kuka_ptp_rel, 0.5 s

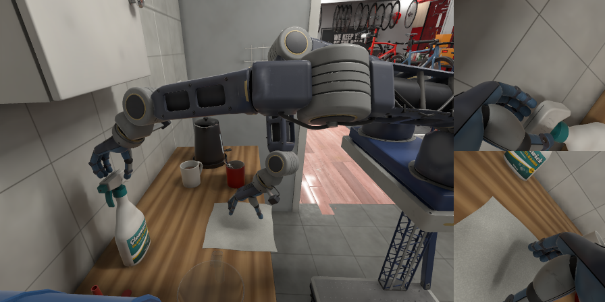R joints -3 65 29 112 52 -50 -34, 672 41 48, 0 0 -100, 98 -21 0, 81, tips 13 -9 104, 17 87 105, 3 87 106, -11 88 102. L joints 25 76 64 47 108 -36 -166, 981 158 271, 16 -3 -99, -98 15 -16, 39, tips 12 -14 105, 19 -66 105, 3 -65 105, -10 -65 102. Torso joints 738. Camera 661 604 531, 9 -90 -42, -100 -8 -5

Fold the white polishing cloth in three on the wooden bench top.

L: PTP_REL {A1 -0.10, A2 -1.72, A3 1.61, A4 -1.17, A5 1.30, A6 -2.74, A7 -1.61}
L: GRIP(52.0)
L: SET_thumb({thumb_x -0.1, thumb_y 5.0, thumb_z 0.0})
L: SET_index({index_x -2.1, index_y -3.7, index_z 0.0})
L: SET_middle({middle_x 0.0, middle_y -5.4, middle_z 0.0})
L: SET_ring({ring_x 0.0, ring_y -6.0, ring_z 0.0})
